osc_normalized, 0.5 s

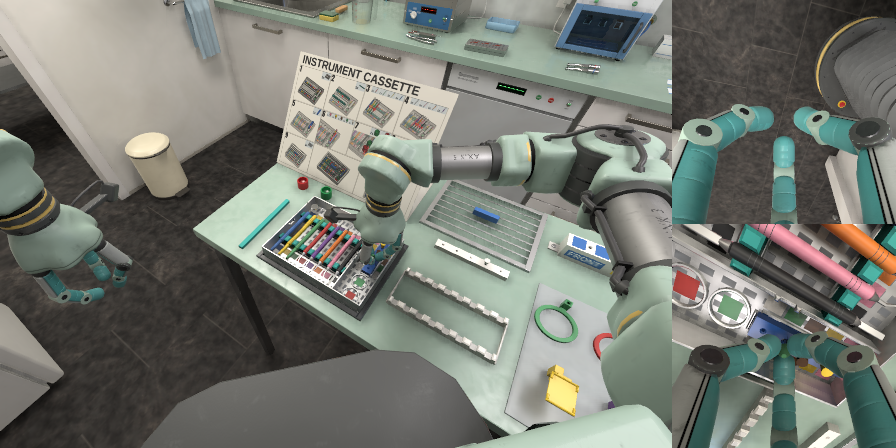R 457 -168 35, 0 0 -100, 70 -72 0, 6, tips 0 -11 147, 11 6 146, -9 5 147. L 419 291 144, 0 -1 -100, -4 -100 1, 20, tips 0 18 146, 16 -9 147, -15 -9 147. Base. Head -11 49. Camera 103 -15 567, 64 -13 -75, -20 -98 0

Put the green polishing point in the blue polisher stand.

[0.001, 0.001, -0.021, 0.000, 0.000, 0.000, 1.00, 0.000, 0.000, 0.000, 0.000, 0.000, 0.000, 0.000, 0.000, 0.000, 0.000, 0.000, 0.000, 0.000, 0.000, 0.000, 0.71, 0.000, 0.000, 0.000, 0.000, 0.000, 0.000, 0.000, 0.000, 0.000, 0.000, 0.000, 0.000, 0.000, 0.000]
